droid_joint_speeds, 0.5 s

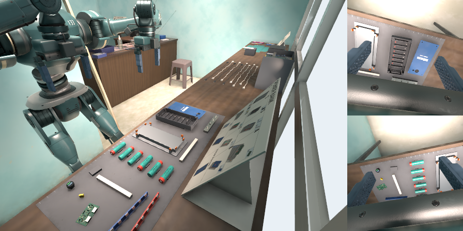R joints 93 42 -70 114 -79 109 -105, 384 -155 267, 0 0 -100, 0 100 0, 110. L joints 101 38 -87 99 -79 99 -118, 453 152 247, 0 0 -100, 0 100 0, 110. Torso joints 430. Base. Camera 906 -425 462, -41 73 -54, 86 50 2

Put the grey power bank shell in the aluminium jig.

[0.01, 0.02, 0.01, 0.03, 0.01, 0.00, 0.02, 0.00, 0.01, 0.01, 0.01, 0.03, 0.01, 0.00, 0.03, 0.00, 0.000, 0.209, 0.075, -0.033]
